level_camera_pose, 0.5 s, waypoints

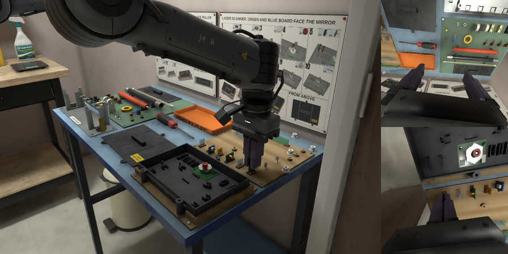R 133 352 571, 0 100 1, -63 -1 78, 7. L -164 150 956, 16 98 10, -53 0 85, 94. Base. Camera 385, -1 41 91, 100 3 0
R533588393500600501437499578007 L459537489516598510447500585094 B500500500

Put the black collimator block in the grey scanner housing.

R527578395500600501437499578007
